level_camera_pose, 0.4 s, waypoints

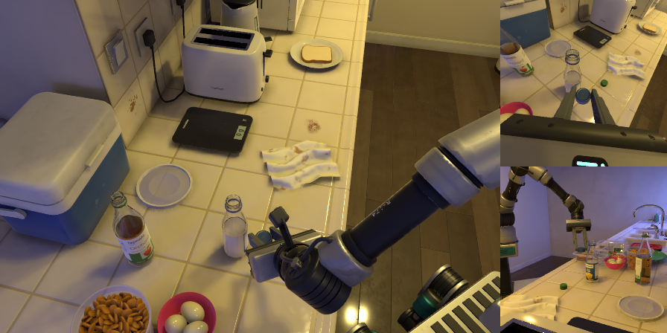R 24 708 438, -25 68 68, 94 0 34, 36. Camera 853, 0 75 67, 100 1 0
R506677360475568568594500534036

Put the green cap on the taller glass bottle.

R494646370472568567592500538000
